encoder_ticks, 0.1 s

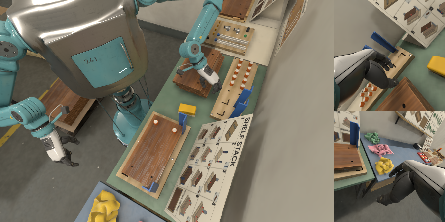R joints 11 50 -18 144 27 -95 68, 376 -252 180, 2 18 -98, 95 -31 -3, 47, tips 15 4 124, 15 89 126, 6 44 74. L joints 37 82 -71 137 13 -78 97, 349 383 112, 1 12 -99, -89 -45 -7, 37, tips 15 -21 125, 24 -72 125, 6 -73 125. Torso joints 362. Base. Camera 687 21 808, -42 16 -89, 47 88 -6
2176,2616,1841,3686,2351,971,2823,47,15,4,124,15,89,126,6,44,74,2473,2981,1240,3607,2200,1163,3148,37,15,-21,125,24,-72,125,6,-73,125,362,0,0,2048

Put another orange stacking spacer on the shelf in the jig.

2177,2616,1841,3686,2351,970,2823,47,15,4,125,15,88,125,6,44,74,2458,3043,1247,3566,2208,1227,3189,37,15,-21,124,24,-72,125,6,-73,125,362,0,0,2048
